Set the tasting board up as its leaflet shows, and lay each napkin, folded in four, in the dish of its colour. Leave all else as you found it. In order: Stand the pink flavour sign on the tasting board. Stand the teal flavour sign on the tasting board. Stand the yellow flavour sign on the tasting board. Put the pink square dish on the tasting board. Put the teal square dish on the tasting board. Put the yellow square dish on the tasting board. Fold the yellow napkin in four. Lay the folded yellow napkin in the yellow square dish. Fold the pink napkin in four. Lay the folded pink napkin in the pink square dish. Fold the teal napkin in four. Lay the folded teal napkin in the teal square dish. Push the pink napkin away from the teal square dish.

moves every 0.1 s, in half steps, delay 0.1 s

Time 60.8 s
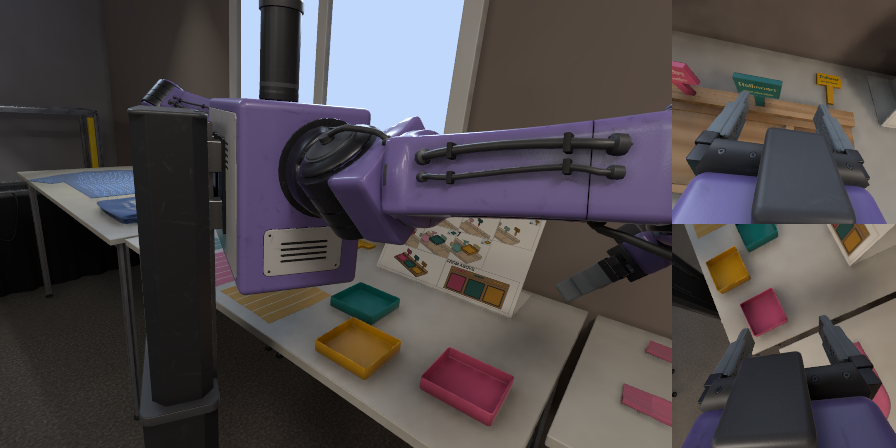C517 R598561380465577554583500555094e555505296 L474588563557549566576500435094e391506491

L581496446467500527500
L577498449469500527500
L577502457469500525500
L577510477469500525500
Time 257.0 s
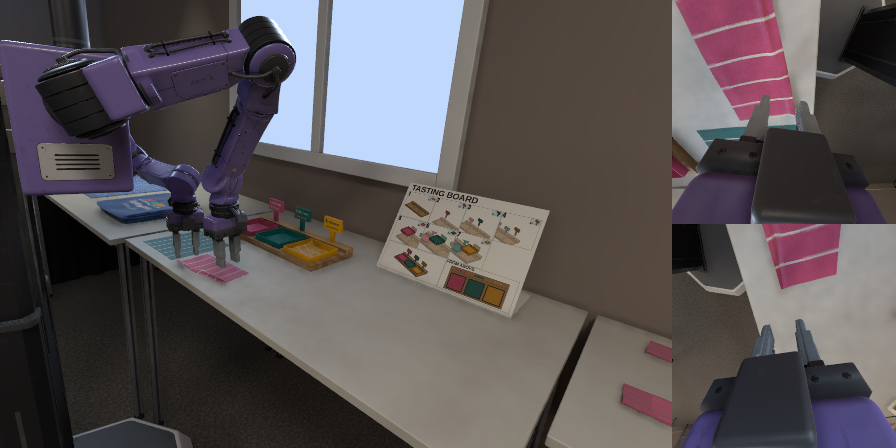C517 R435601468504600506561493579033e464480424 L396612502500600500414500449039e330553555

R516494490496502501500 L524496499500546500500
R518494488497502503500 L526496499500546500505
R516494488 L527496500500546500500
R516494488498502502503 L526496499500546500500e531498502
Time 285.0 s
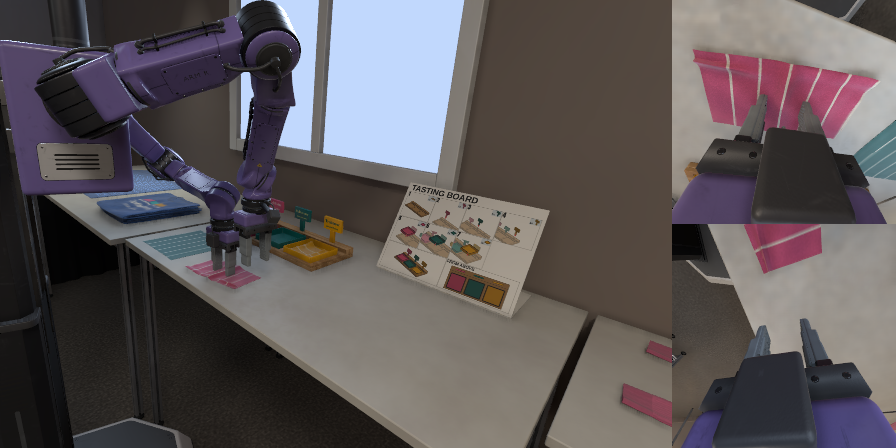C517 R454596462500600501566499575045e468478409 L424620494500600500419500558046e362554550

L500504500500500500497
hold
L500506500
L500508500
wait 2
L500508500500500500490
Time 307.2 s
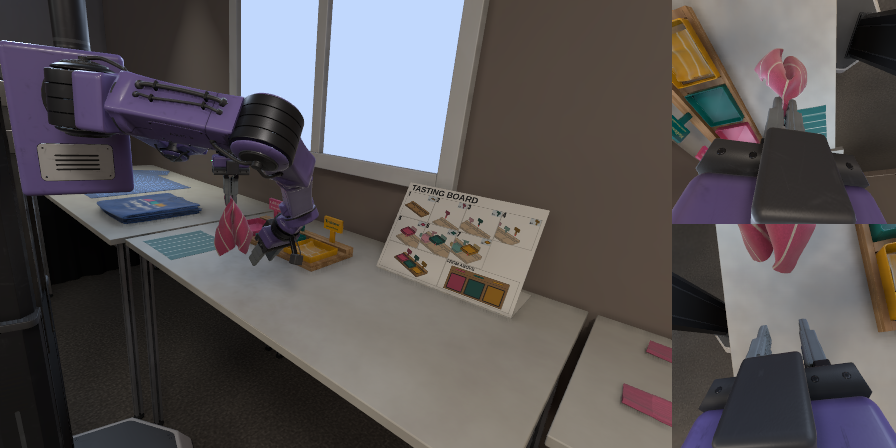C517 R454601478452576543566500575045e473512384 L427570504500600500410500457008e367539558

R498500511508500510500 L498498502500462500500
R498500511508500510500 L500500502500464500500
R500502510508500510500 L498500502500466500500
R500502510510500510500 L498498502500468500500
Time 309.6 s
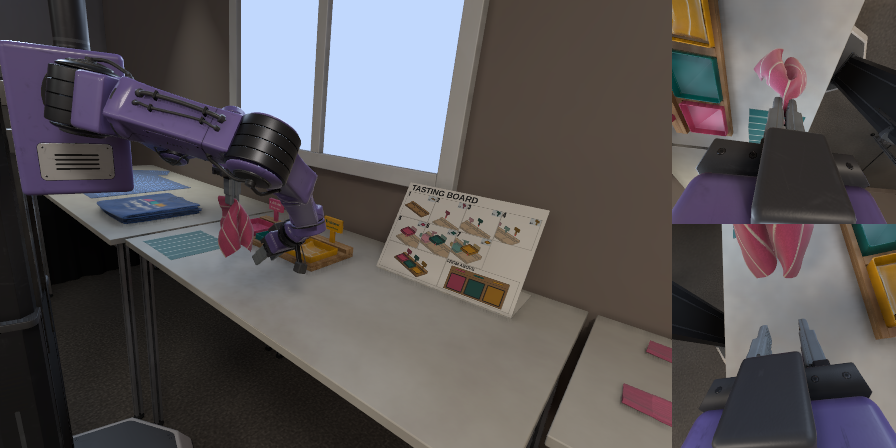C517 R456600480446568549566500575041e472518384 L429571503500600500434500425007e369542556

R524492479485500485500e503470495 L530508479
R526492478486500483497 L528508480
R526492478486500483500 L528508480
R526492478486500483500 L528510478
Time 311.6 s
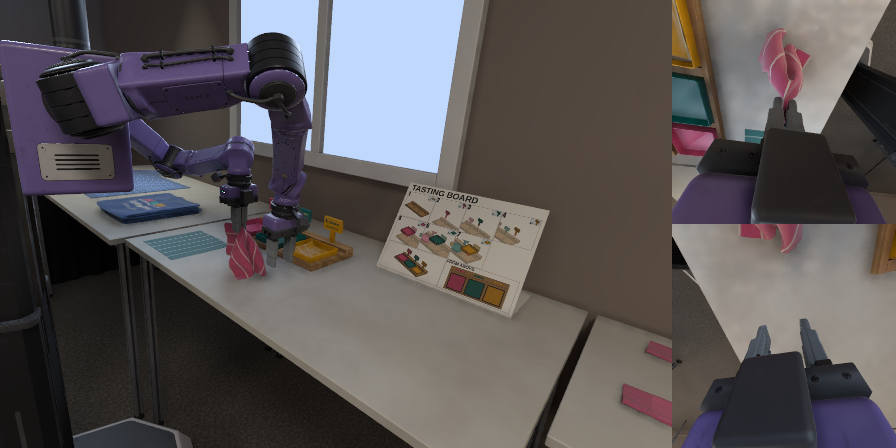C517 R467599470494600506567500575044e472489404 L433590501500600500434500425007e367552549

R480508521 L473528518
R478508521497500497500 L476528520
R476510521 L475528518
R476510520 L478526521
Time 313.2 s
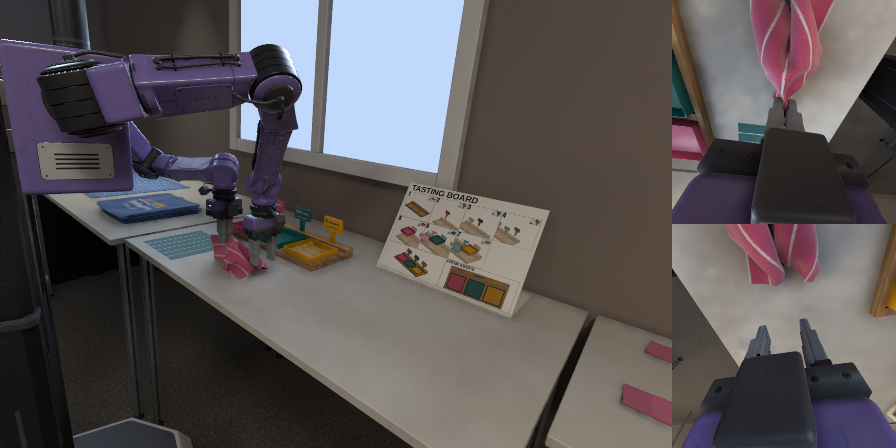C517 R455604482500600501567499575044e468491424 L420603513500600500433500425007e347554554

hold
R494500501500500500497 L500498500
R488502502500500500490 L500498500500500498500
R480506504 L500498498497500497500
R473508506500500500492 L498500498497500495500
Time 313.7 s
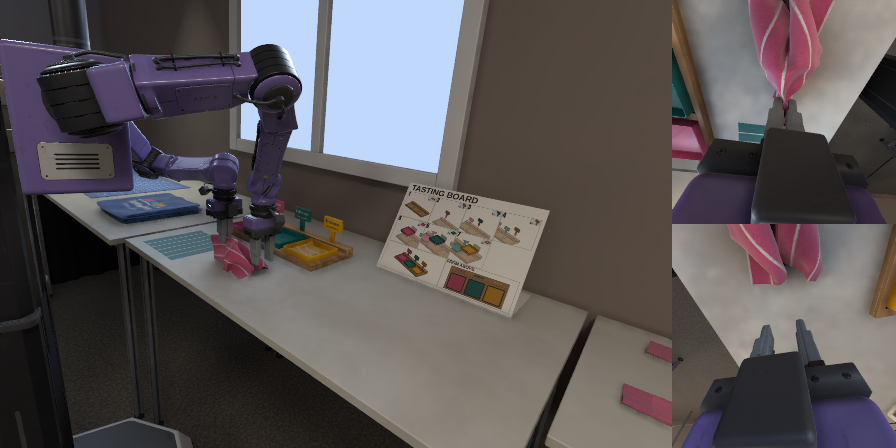C517 R454604482500600501567499575034e468491424 L420603513500600500434500425007e347554554

R464510506 L498500498494500493500
R459512507500500500492 L498502498494500493500
R457514507 L498500498494500493500
R459514509500500500493 L500502498494500493500
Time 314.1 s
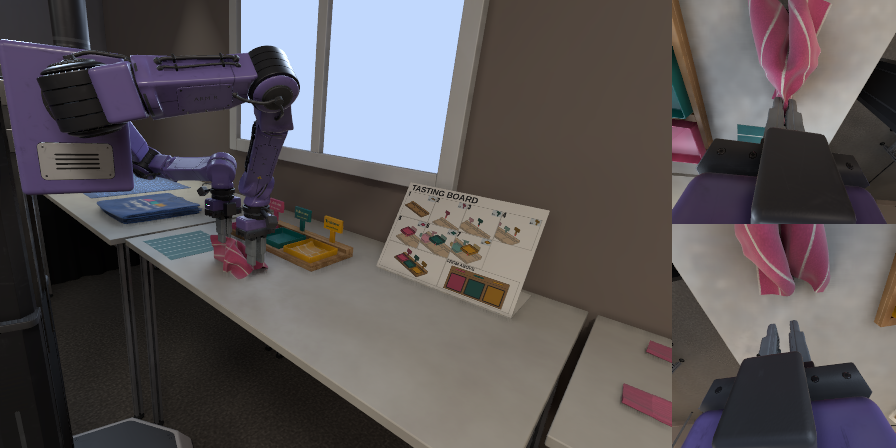C517 R449606484500600501567499574018e466491428 L420603513504600497434500425007e344555554

R461514510e489512523 L500502498494500493500
R462514512 L500502498492500493500
R464520514 L497502497492500493500
R468524515 L497500497494500491500
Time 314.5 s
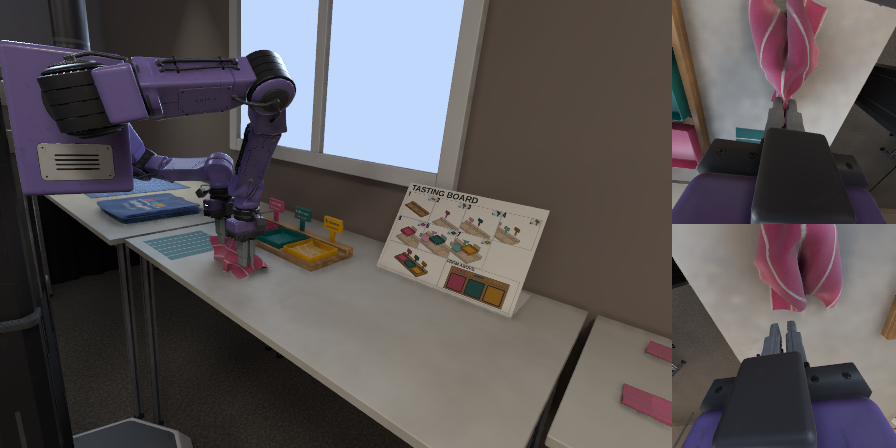C517 R443608485501600501567499574011e464492432 L419603513507600494434500425007e340556553

R474534514 L497502497494500491500
R480538512500500500503 L500500498494500493500
R488540509 L500500500494500493500
R495536505 L500500500495500495500
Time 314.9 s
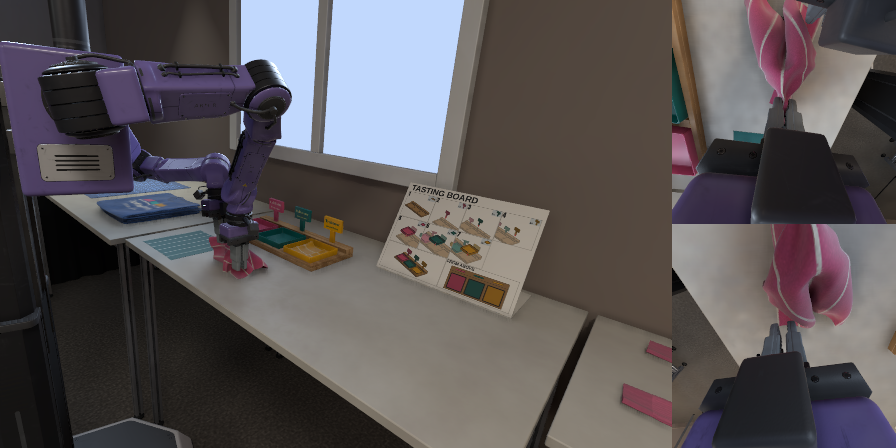C517 R437614488500600500567500574011e461496437 L419604512512599490434500425007e336557553

R498530502500498500495 L498502500495500495500e484492503
R500522500e500522502 Le491488508
R498514500
hold
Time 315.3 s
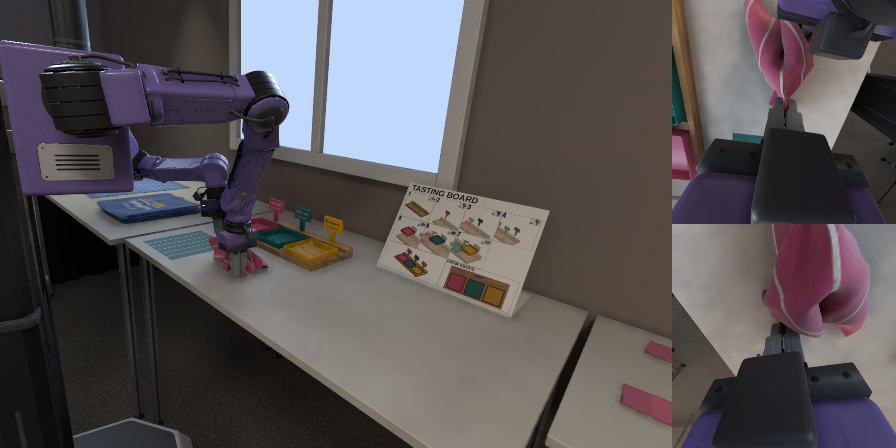C517 R436619489500600500566500575008e460501440 L419604512515598487434500425007e334556553

hold
hold
hold
hold
R499502496 L500500500
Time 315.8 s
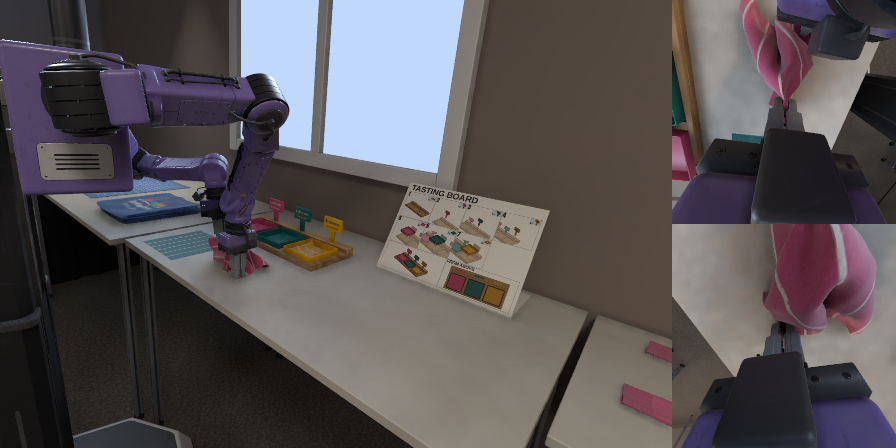C517 R436620489500600500566499575008e460502439 L419604512515598487434500425007e334555554

R497502495
R491502488 L500502498
R486502483 L502502498
R481502477 L501504496
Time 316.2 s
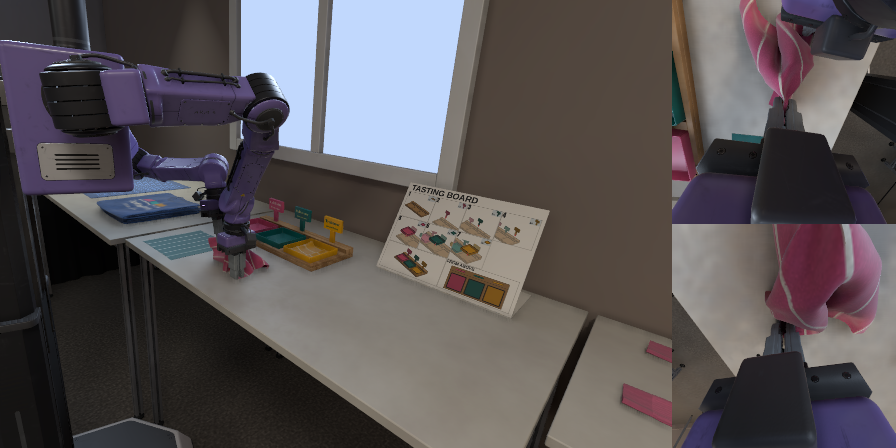C517 R435620488500600500566499575008e460501439 L419604512515598487434500425007e334555554

R479504476
R478504474 L502504498
R476504472
R475504470 L502504498
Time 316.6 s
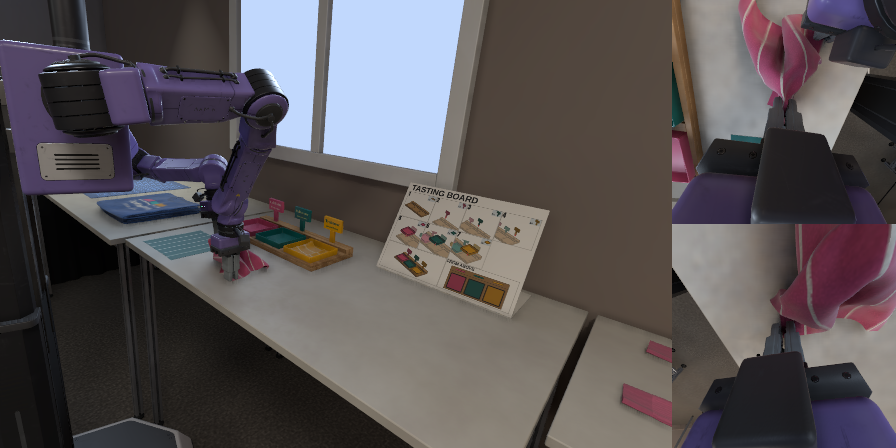C517 R432620484501600501566499575008e460499440 L419605512515598487434500425007e334556553

R476504472
R476504474 L501502496
R479506476e500502500 L502502498
R483506479
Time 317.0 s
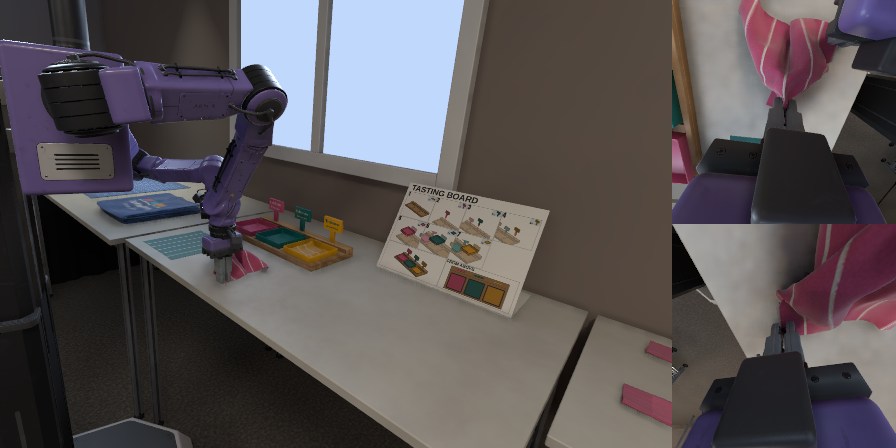C517 R428620480501600501566499575008e459498441 L419605511515598487434500425007e334556553

R488506482 L500502500
hold
R496506493
hold
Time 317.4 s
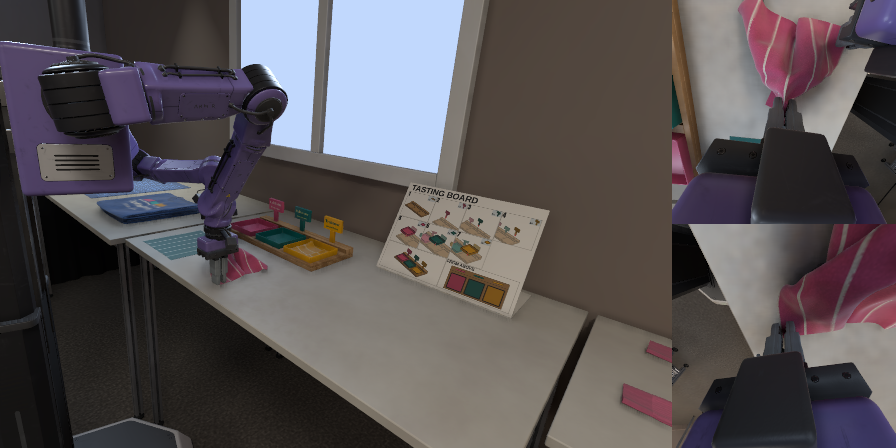C517 R426620478501600501566499575008e459497441 L419605511515598487434500425007e334556553

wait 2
R497506497500504500500
R495506495500506500500
R489506494498510500500
R485506495498512500500
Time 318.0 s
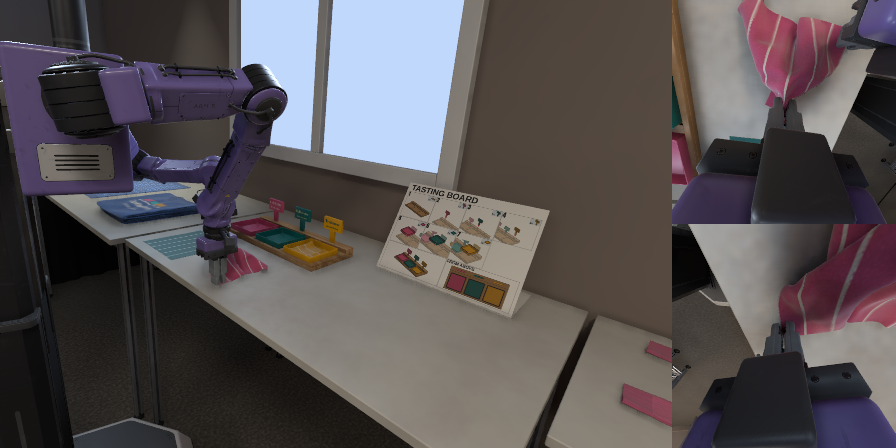C517 R425620478501600501568499574008e459497441 L419605511515598487434500425007e334556553

R481506496498516502500
R479506496500518502500
R477504497500520500500
R477504497500520500500
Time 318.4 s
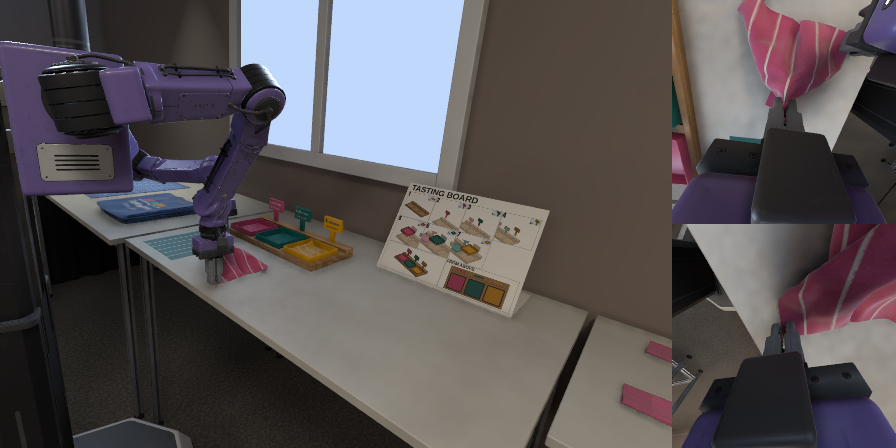C517 R422620477500600501574499567008e458497442 L419605511515598487434500425007e334556553

R477504497500520500500
R477504497500518502500
R481504496500516500500
R487504497
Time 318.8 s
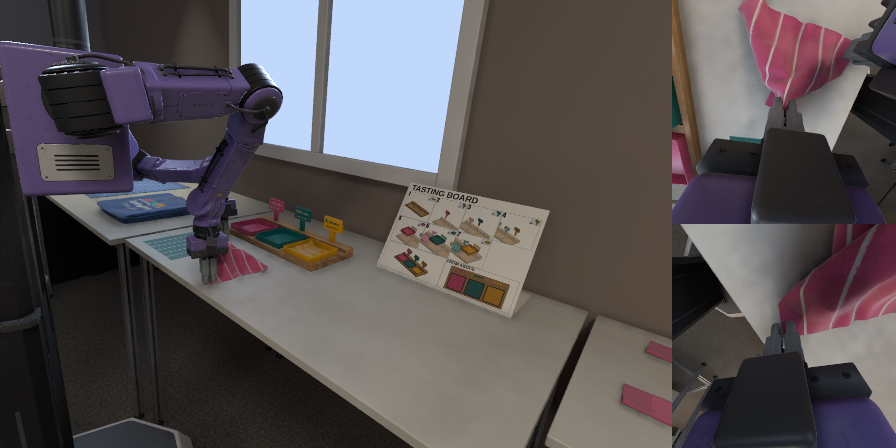C517 R419620477500600501581499558008e456497444 L419605511515598487434500425007e334556553

R493504497498506500500
hold
hold
hold
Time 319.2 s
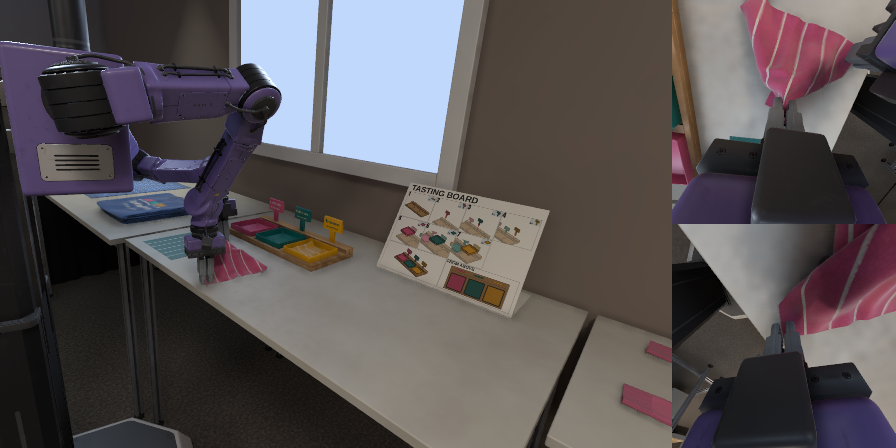C517 R417620477500600500584500555008e455497445 L419605511515598487434500425007e334556553

R498496498
R498486498500500500504
R502472502e508480488
R511460506500498500517 L500500500
R527460511500496500500
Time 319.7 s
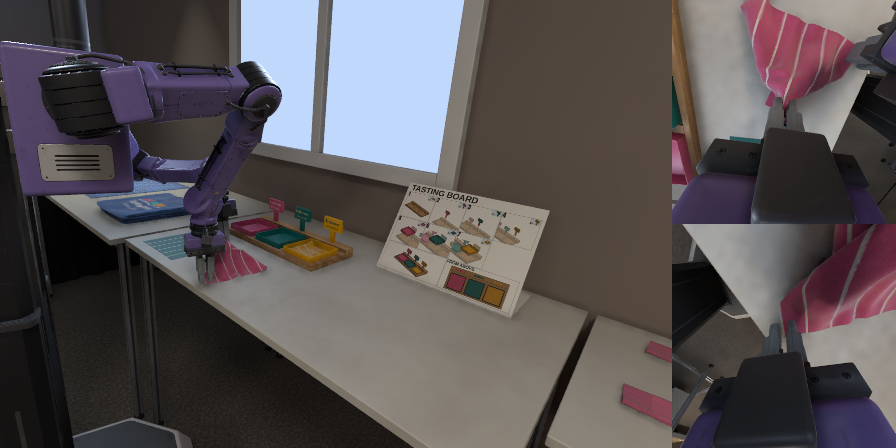C517 R417618477500600500584500555012e455495445 L419605511515598486434500425007e334556553

R542468516500494500513
R554476523500494500500
R558482531500492500504
R553492538500492500500e518512480
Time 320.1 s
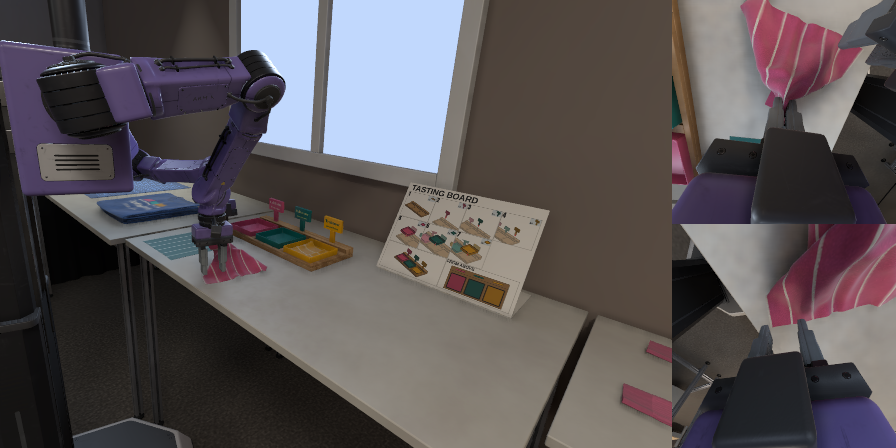C517 R423612479500600500582500557038e458491440 L419605511515598487434500425007e334556553

R544504544500490500500
R535516548500490500500
R528518547500490500500
R522516538
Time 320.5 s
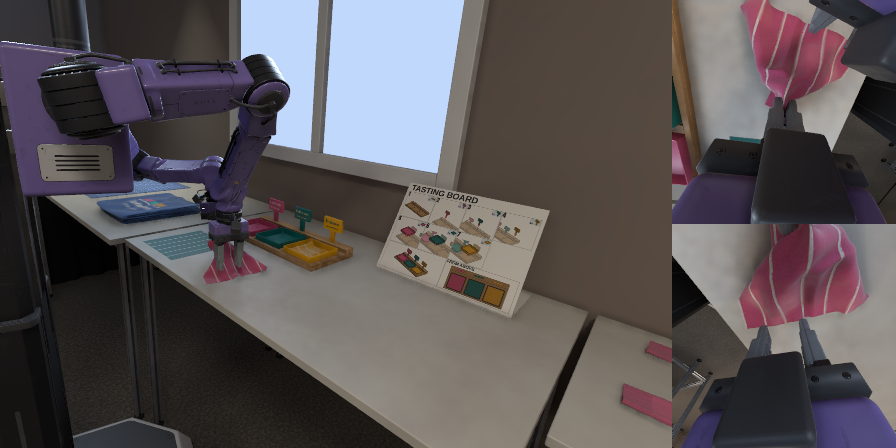C517 R432612486500600500579500562042e460494438 L419605511515598487434500425007e334557553

R516510527500496500505
hold
R503502505502498500497
hold
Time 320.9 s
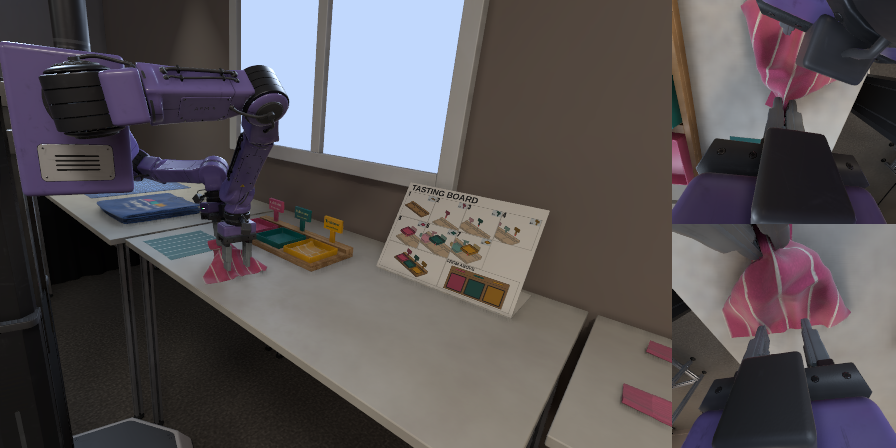C517 R435614491500600500577500564047e460498439 L419605511515598487434500425007e334556553

hold
hold
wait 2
R500502500
R500506500
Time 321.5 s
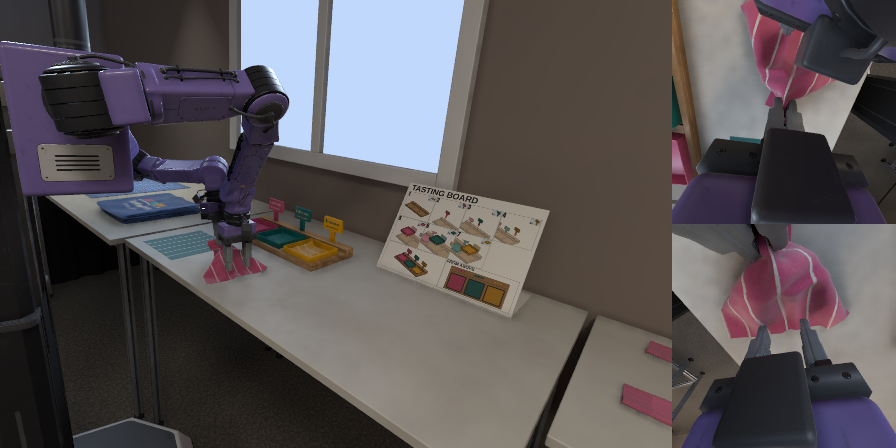C517 R435614491500600501576499565044e460498439 L419605511515598487434500425007e334557553

R502512500
R502516502
R502520502
R502520502
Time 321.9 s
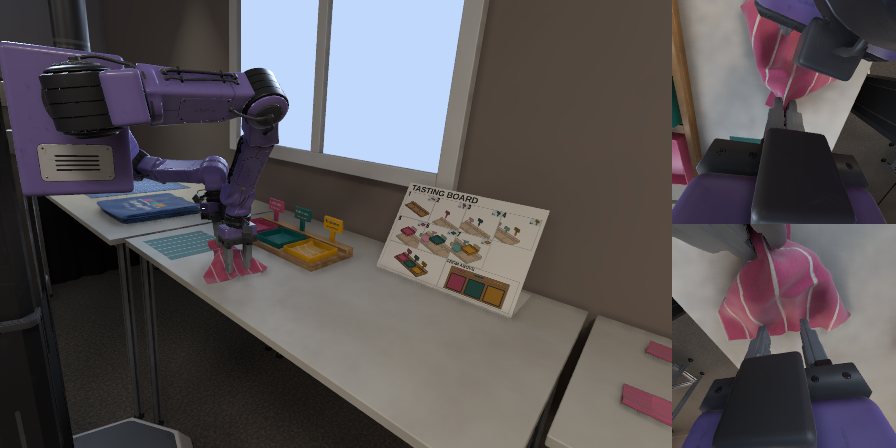C517 R435616492500600501576499565044e460499440 L419605511515598487434500425007e334557553

R502520502
R502518502
R500516502
R500512502
